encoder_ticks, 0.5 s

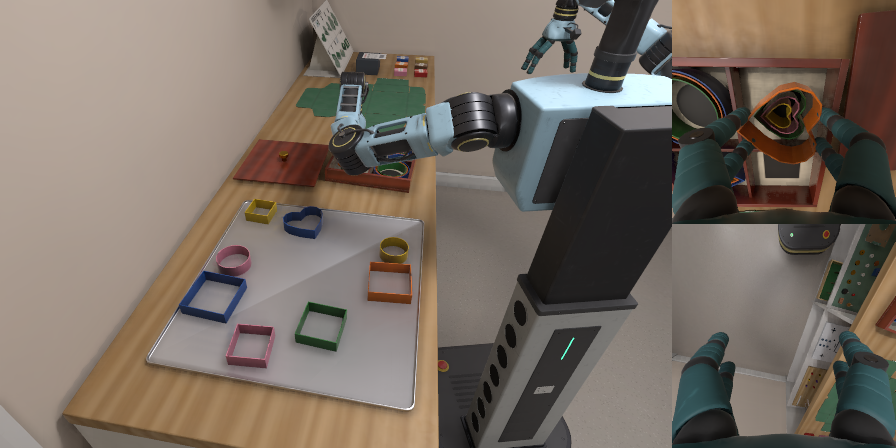R joints 96 30 -68 73 -93 115 134, 540 -179 1161, 0 0 -100, 0 100 0, 112, tips 19 -66 131, 19 66 131, -19 66 131, -19 -66 131. L joints 38 55 -27 85 -119 101 81, 495 420 927, 0 0 -100, 34 94 0, 69, tips 19 42 132, 19 -43 131, -19 -40 131, -19 42 131. Torso joints 731. Base. Camera -682 568 1589, 78 -6 -63, -9 -100 0
3135,2389,1277,2882,994,3360,3570,112,19,-66,131,19,66,131,-19,66,131,-19,-66,131,2476,2674,1736,3013,694,3201,2970,69,19,42,132,19,-43,131,-19,-40,131,-19,42,131,731,0,0,2048

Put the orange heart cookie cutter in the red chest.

3135,2389,1277,2882,994,3360,3570,112,19,-66,131,19,66,131,-19,66,131,-19,-66,131,2463,2669,1729,3001,686,3177,2964,54,19,33,131,19,-27,130,-19,-25,130,-19,26,130,731,0,0,2048
